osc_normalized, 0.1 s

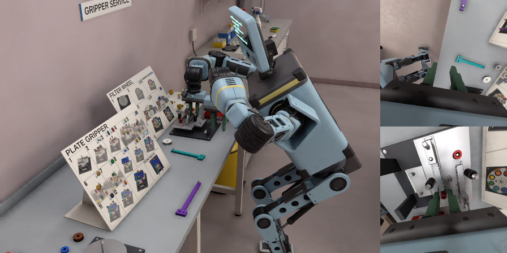R 481 -83 63, 1 0 -100, 97 -25 1, 21. L 350 270 172, -1 1 -100, 97 -24 -1, 32. Base. Camera 321 1596 828, 10 -89 -44, -99 -10 -1

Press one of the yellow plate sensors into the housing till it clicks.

[-0.001, -0.001, 0.024, 0.000, 0.000, 0.000, 0.51, 0.000, 0.000, 0.000, 0.000, 0.000, 0.000, 0.41, 0.000, 0.000, 0.000]
